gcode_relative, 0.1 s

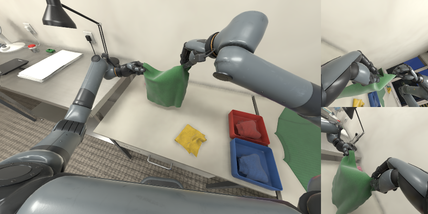R 546 -54 1170, 26 14 -95, 83 46 30, 0, tips 19 46 121, 24 57 125, 6 44 123, -14 43 56. L 597 138 1107, -54 -82 18, -82 56 12, 0, tips 16 -38 125, 24 -52 125, 6 -49 124, -14 -43 56. Base. Head 6 52. Camera 125 8 1419, 61 6 -79, 10 -99 0

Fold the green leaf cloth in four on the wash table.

T1 G91 G1 X-0.7 Y0.2 Z-4.4 A0.6 B0.4 C-2.1 S0.0
T2 G91 G1 X-0.8 Y1.9 Z-0.4 A1.8 B-3.1 C1.5 S0.0
